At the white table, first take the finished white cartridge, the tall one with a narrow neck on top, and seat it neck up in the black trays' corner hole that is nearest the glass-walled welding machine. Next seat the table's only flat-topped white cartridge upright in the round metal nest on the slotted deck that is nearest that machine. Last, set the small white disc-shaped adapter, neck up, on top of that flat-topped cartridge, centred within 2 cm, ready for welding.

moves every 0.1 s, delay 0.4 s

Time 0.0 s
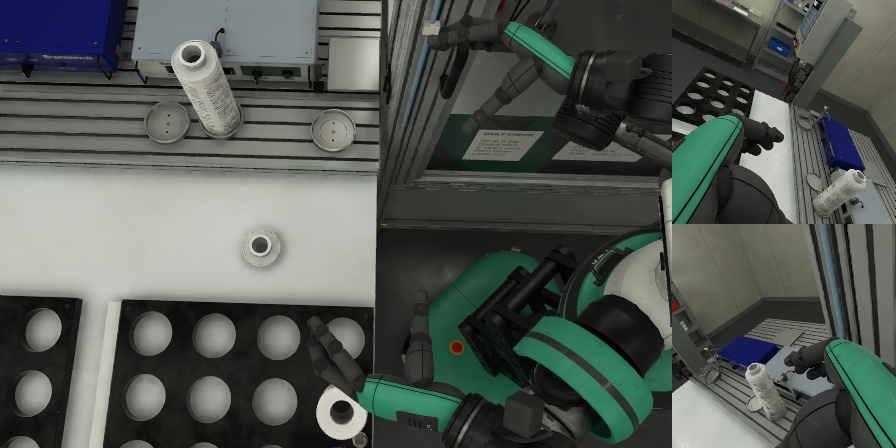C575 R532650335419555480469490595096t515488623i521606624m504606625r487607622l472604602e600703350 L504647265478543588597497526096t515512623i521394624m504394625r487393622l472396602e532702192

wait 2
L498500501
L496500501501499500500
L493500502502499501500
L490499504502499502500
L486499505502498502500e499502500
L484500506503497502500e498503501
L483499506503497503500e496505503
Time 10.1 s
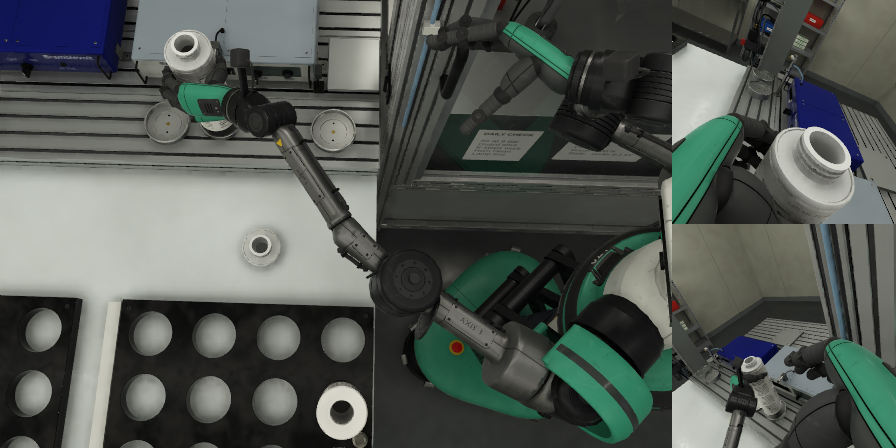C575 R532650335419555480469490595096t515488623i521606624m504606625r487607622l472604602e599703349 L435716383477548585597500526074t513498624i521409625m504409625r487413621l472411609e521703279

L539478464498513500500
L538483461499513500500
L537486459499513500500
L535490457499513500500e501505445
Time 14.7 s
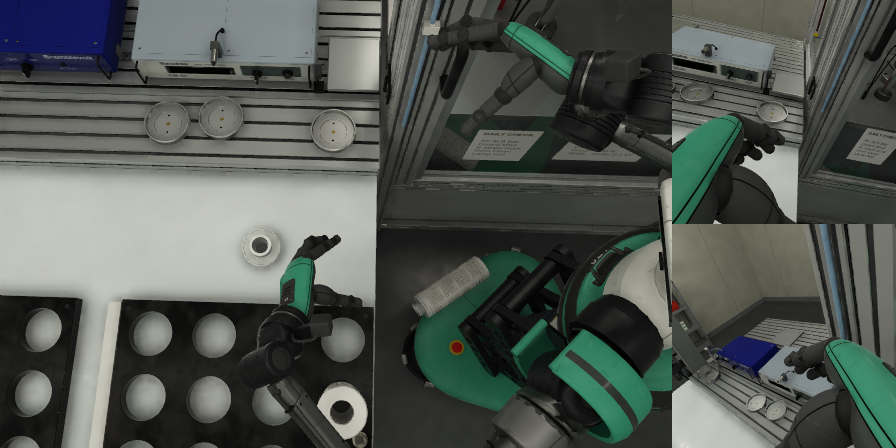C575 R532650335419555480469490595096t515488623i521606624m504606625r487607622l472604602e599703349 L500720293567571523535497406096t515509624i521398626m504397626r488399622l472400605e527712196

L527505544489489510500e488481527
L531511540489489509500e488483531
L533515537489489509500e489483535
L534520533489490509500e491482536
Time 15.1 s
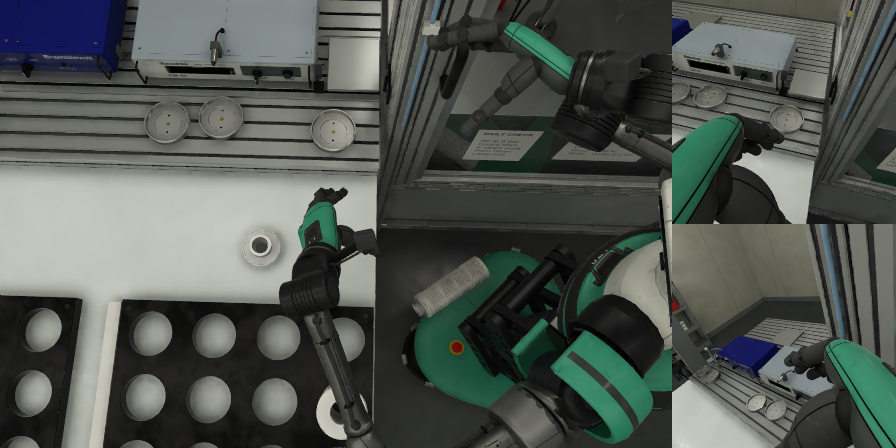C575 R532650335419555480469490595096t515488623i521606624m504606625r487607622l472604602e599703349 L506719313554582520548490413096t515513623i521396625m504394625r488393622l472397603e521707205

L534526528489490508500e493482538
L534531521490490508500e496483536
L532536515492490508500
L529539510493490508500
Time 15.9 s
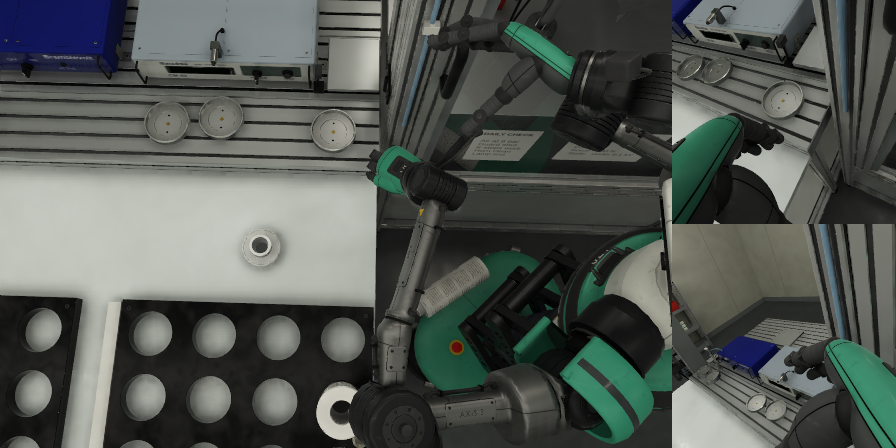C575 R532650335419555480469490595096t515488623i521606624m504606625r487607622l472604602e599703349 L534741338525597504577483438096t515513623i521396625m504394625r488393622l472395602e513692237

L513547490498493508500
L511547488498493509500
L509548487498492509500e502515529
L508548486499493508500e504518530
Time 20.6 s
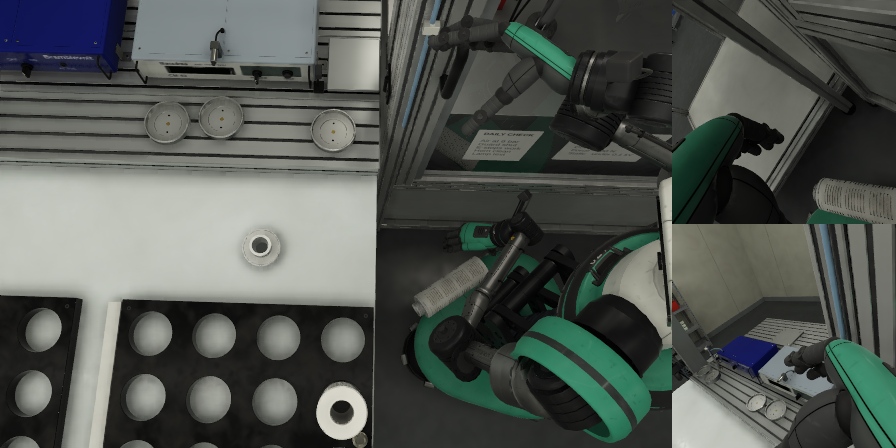C575 R533649335419555480469490595096t515488623i521606624m504606625r487607622l472604602e599703349 L587851328509597479592484465096t515513623i521396625m504394625r488393622l472395602e557780261

R501499500e499501499 L501513500e524522487
R501500500 L501509500e525516489
L500505500501500501500e525509490
Le518502493
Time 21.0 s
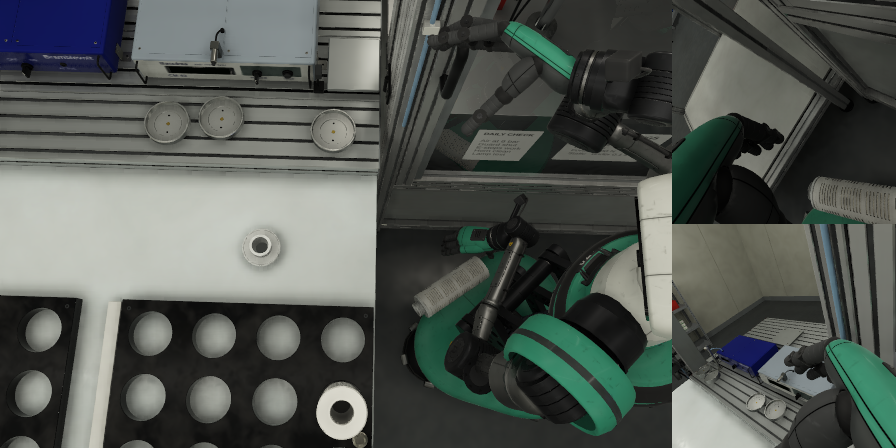C575 R532650335419555480469490595096t515488623i521606624m504606625r487607622l472604602e599703349 L587859328509597478592484465096t515513623i521396625m504394625r488393622l472395602e567792253

hold
hold
hold
R499500500
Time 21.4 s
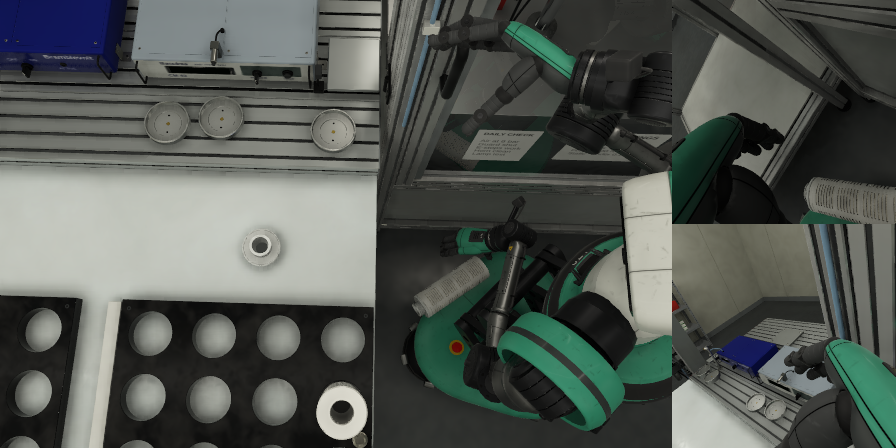C575 R533650335419555480469490595096t515488623i521606624m504606625r487607622l472604602e598704348 L586862328509597479592484465096t515513623i521396625m504394625r488393622l472395602e577800248

R500499500 L500501500
Re500499499 L501505499e501505500
R501499499e500500498 L501509499e500510500
Re500501498 L501513499e499515500
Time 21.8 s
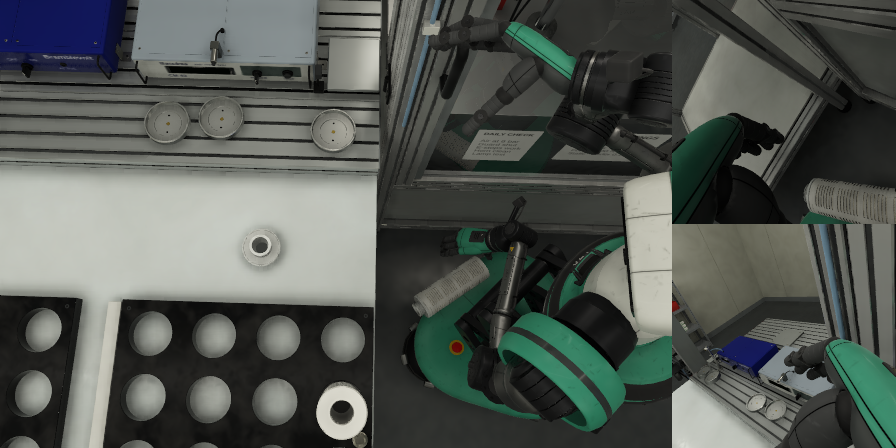C575 R533650335419555480469490595096t515488623i521606624m504606625r487607622l472604602e598704348 L587862328509597479592484465096t515513623i521396625m504394625r488393622l472395602e579799248

R500498499e501500497 L500515500e499517501
Re501500497 L500517500e499520501
R501498499e502501496 L500518500e498522501
Re503501496 L500519500e498523501
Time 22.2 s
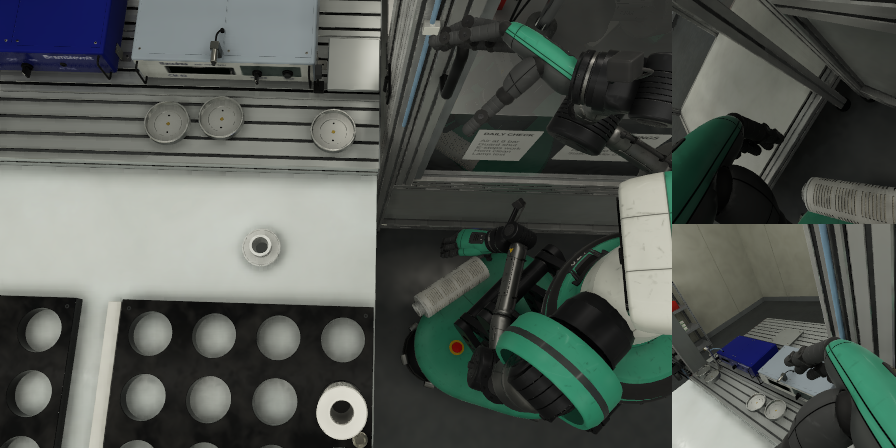C575 R533649335419555480469490595096t515488623i521606624m504606625r487607622l472604602e598704348 L587865328509597479592484465096t515513623i521396625m504394625r488393622l472395602e579801247

Re503501496 L500519500e497523501
R501499500e504502496 L500517501e490522504
R501500500e504502496 L500515501500500500500e487519505
Re503502497 L499513500e491516504
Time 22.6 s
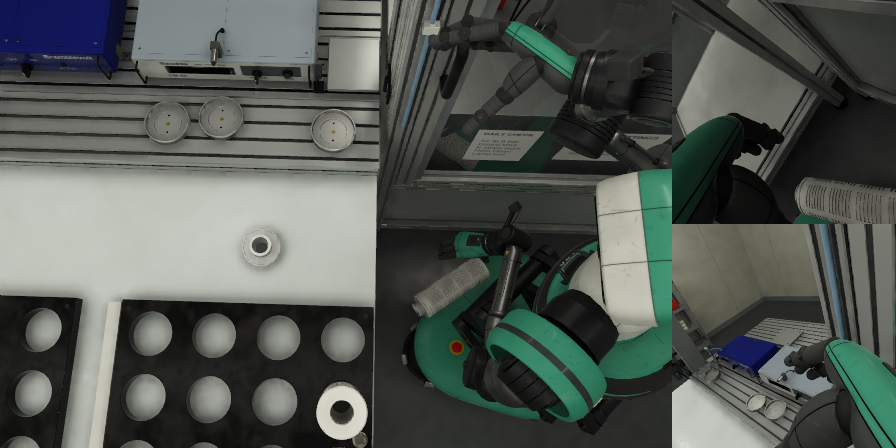C575 R532649335419556480469490595096t515488623i521606624m504606625r487607622l472604602e599704346 L587874328509597479592484465096t515513623i521396625m504394625r488393622l472395602e579812248

R500500499e503502497 L499509500e492512503
R500501499e501502499 L500505500e488507505
R500500500 L500501501e490502505
hold
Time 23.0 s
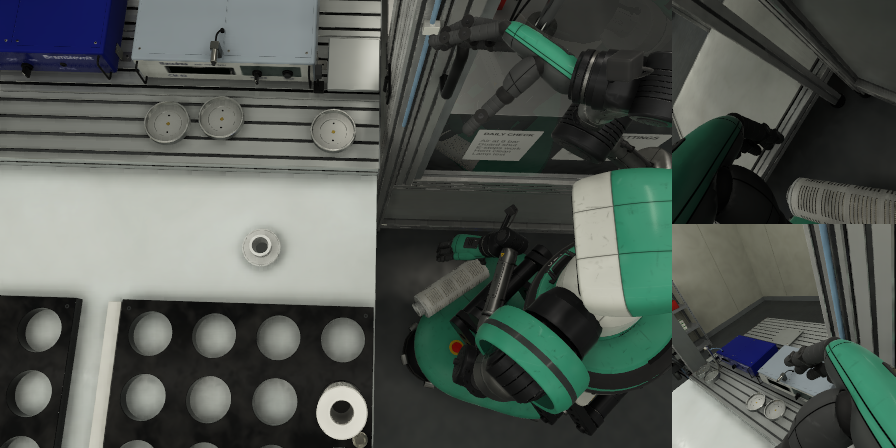C575 R532650335419556480469490595096t515488623i521606624m504606625r487607622l472604602e600704345 L587880328509597479592484465096t515513623i521396625m504394625r488393622l472395602e575819249

hold
hold
hold
L494506493501499496500
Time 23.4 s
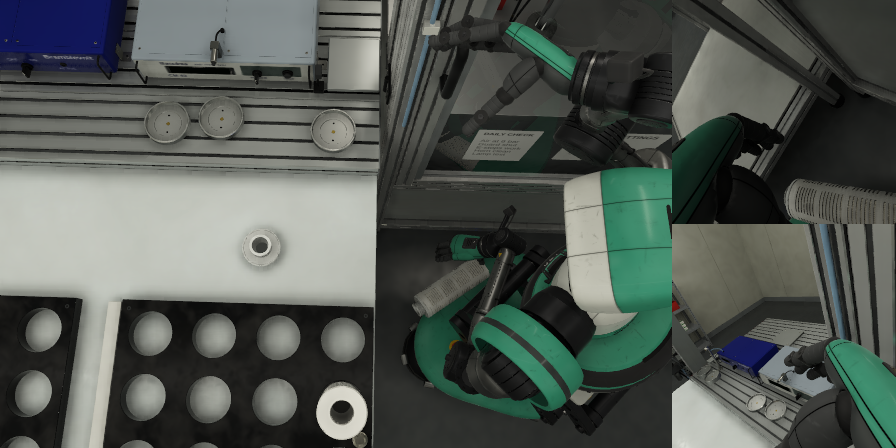C575 R532649335419555480469490595096t515488623i521606624m504606625r487607622l472604602e601704344 L587882328509597479592484465096t515513623i521396625m504394625r488393622l472395602e571822250

L488513486502498491500
L482518479503495487500
L479520474504493485500
L478520471504490485500e483491464
L479520470502488486500e485490468
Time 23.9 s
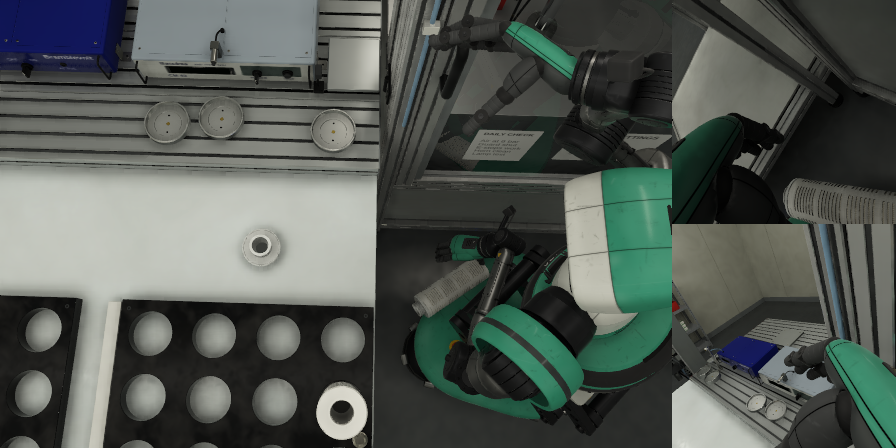C575 R532649335419555480469490595096t515488623i521606624m504606625r487607622l472604602e601704344 L586883327511597479592482465096t515513623i521396625m504394625r488393622l472395602e570822249

L481519469501486489500e490490472
L483517469500484491500
L485515471499482493500
L487514474497482495500
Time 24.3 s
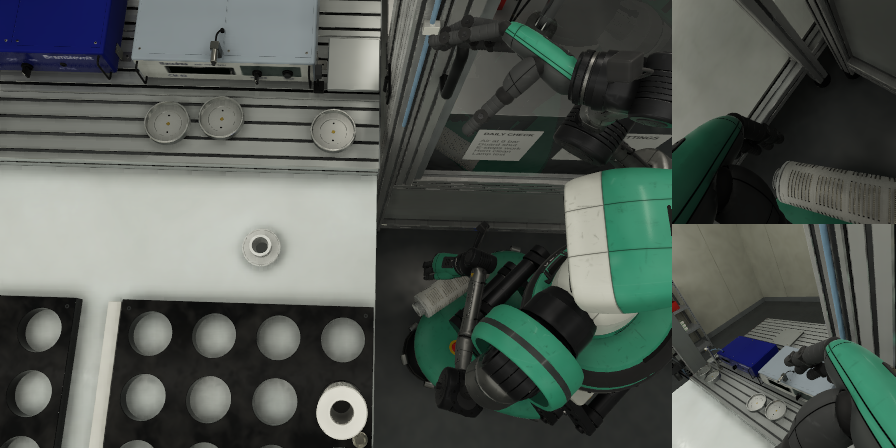C575 R532650335419555480469490595096t515488623i521606624m504606625r487607622l472604602e601704344 L579891317533594486590465473096t515513623i521396625m504394625r488393622l472395602e564819235

L490512477496482497500
L491511479496482498500
L492510482496482499500
L493509484495482500500
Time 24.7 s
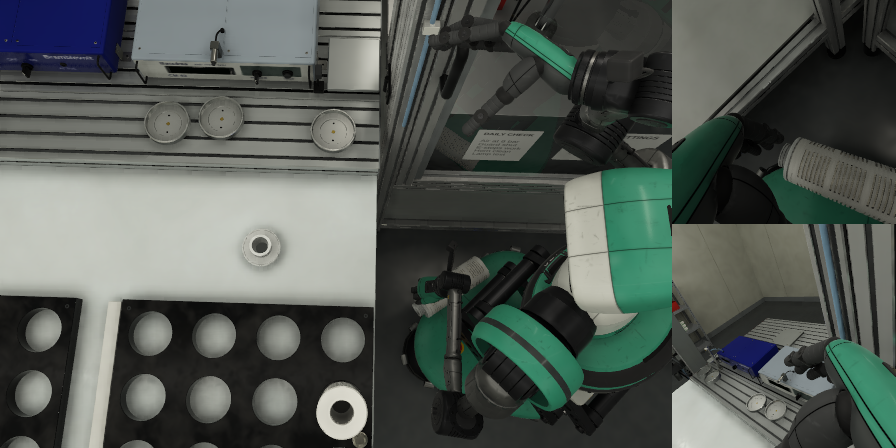C575 R532650335419555480469490595096t515488623i521606624m504606625r487607622l472604602e601704344 L572898305548588496587452494096t515513623i521396625m504394625r488393622l472395602e561815224

L494508486494482500500
L494508488493482500500
L494508490493482500500e505504506
L495508492493482499500
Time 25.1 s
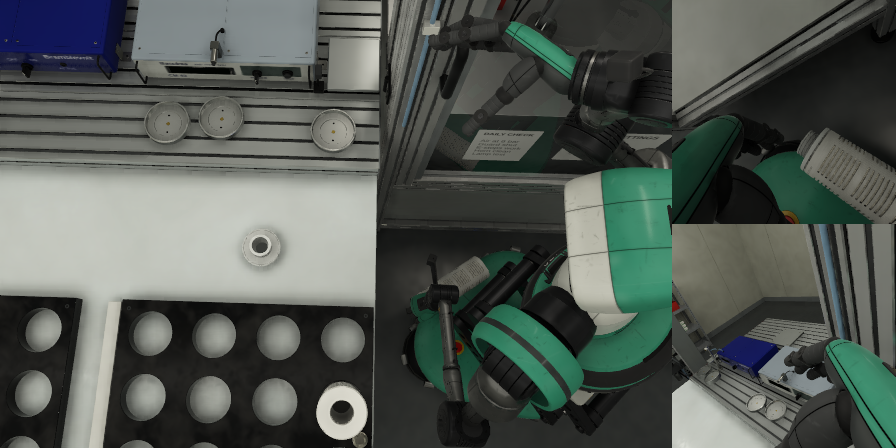C575 R532650335419555480469490595096t515488623i521606624m504606625r487607622l472604602e601704344 L568903296552585505583448520096t515513623i521396625m504394625r488393622l472395602e564814220

L494507493493483499500
L495507494493483499500
L495507495493483499500
L495507496493483498500
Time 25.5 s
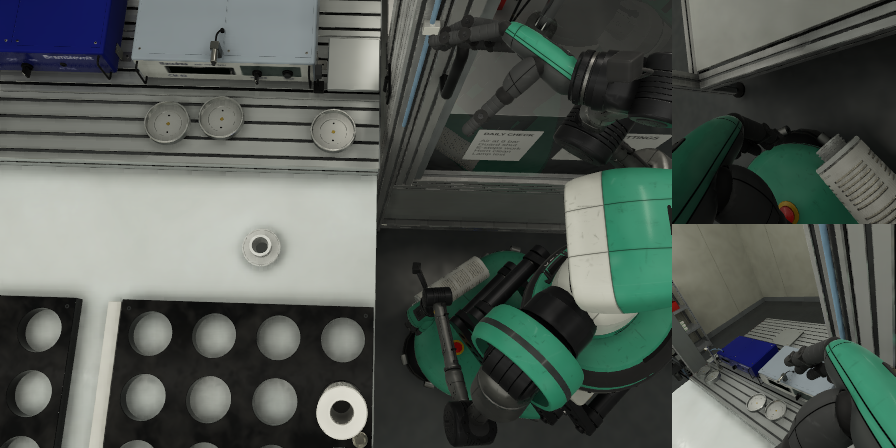C575 R532650335419555480469490595096t515488623i521606624m504606625r487607622l472604602e601705344 L565907291550586510574451546096t515513623i521396625m504394625r488393622l472395602e568815221

L495507497492483498500
L496507497492483497500
L495507499493483497500
L495507499494482497500
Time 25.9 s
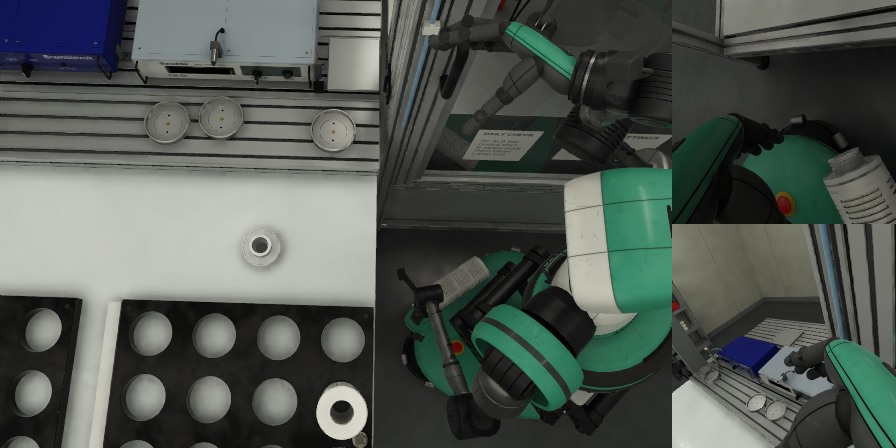C575 R532650335419555480469490595096t515488623i521606624m504606625r487607622l472604602e601704344 L563910288549586514558456568096t515513623i521396625m504394625r488393622l472395602e571817225

L495506500494482496500
L496506501494483495500e495503516
L496506502494483495500e487502514
L495507502495483495500e487501513
